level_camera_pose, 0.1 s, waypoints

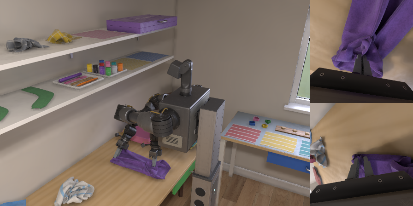R -260 1125 1711, -46 79 -41, 27 56 78, 15. L 13 1107 1594, -5 100 -9, 33 10 94, 3. Base. Camera 1152, 1 38 92, 100 -2 0
R435781678454579459527556578015 L503777649495600491533510594003 B500500500

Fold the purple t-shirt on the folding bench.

R435780678454581463529553580012 L503777649497600494533507594014
